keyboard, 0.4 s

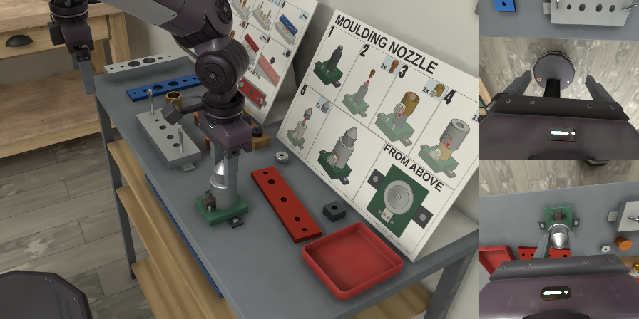R -22 525 654, 0 100 0, -49 0 87, 34. L -314 447 871, 0 100 0, 43 0 -90, 110. Base. Camera 611, 1 60 80, 100 -1 0

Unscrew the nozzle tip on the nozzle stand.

R> a1 f1 x7
